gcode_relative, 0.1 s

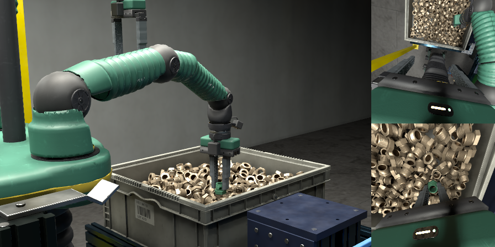R 631 -14 202, -1 1 -100, 32 -95 -1, 26. L 418 120 602, 0 0 -100, 0 -100 0, 110. Camera -356 -1121 661, 60 78 -18, 79 -62 -3

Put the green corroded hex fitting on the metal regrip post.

T1 G91 G1 X0.1 Y-0.8 Z13.1 A0.0 B0.0 C0.0 S0.2
